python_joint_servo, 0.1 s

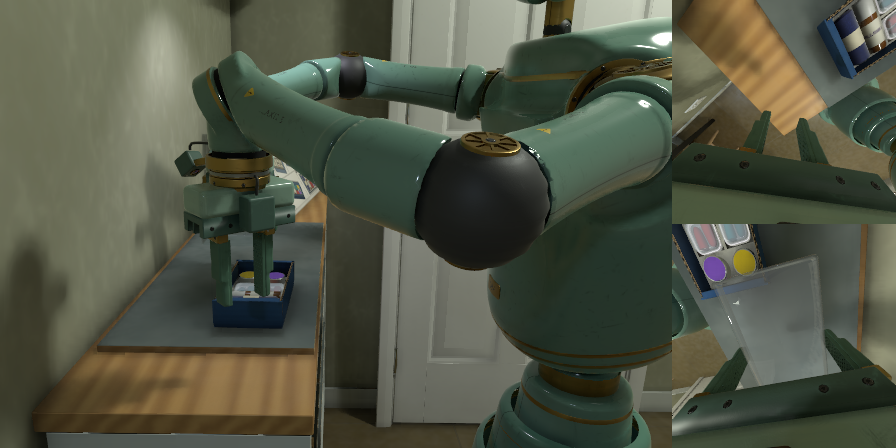R joints 110 21 -106 78 -108 95 -63, 580 -117 94, 1 0 -100, 100 -1 1, 102. L joints 88 47 -69 101 129 -129 46, 520 249 117, 0 0 -100, -79 -62 0, 37. Torso joints 253. Base. Camera 424 818 349, -1 -96 -26, -100 1 1
right.servo_j([1.929, 0.375, -1.853, 1.361, -1.885, 1.658, -1.108])
right.gripper.move(0.102)
left.servo_j([1.534, 0.816, -1.200, 1.755, 2.251, -2.250, 0.799])
left.gripper.move(0.037)
torso.move(0.253)
base.move(0.000, 0.000, 0.000)

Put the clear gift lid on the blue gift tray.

right.servo_j([1.918, 0.308, -1.835, 1.362, -1.886, 1.658, -1.038])
right.gripper.move(0.096)
base.move(0.000, 0.000, -0.001)
